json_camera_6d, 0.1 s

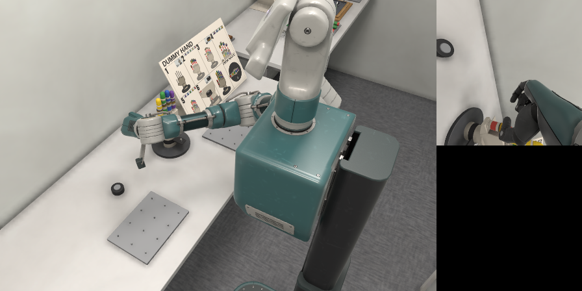R -254 -44 1268, 19 4 98, -96 -22 20, 19, tips 16 23 107, 17 71 107, 6 43 74, -10 40 66, -21 39 59. Base. Camera 1809, 0 -70 -71
{"arm": {"position": [-0.254, -0.044, 1.268], "rotation": [-0.225, 0.974, 0.005, -0.955, -0.221, 0.196], "gripper": 0.019, "thumb": [0.016, 0.023, 0.107], "index": [0.017, 0.071, 0.107], "middle": [0.006, 0.043, 0.074], "ring": [-0.010, 0.040, 0.066], "little": [-0.021, 0.039, 0.059]}, "base": [0.000, 0.000, 0.000]}

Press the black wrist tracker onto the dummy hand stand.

{"arm": {"position": [-0.269, -0.022, 1.266], "rotation": [-0.124, 0.991, -0.056, -0.987, -0.117, 0.109], "gripper": 0.019, "thumb": [0.016, 0.023, 0.107], "index": [0.017, 0.071, 0.108], "middle": [0.007, 0.043, 0.074], "ring": [-0.010, 0.040, 0.065], "little": [-0.021, 0.039, 0.059]}, "base": [0.000, 0.000, 0.000]}
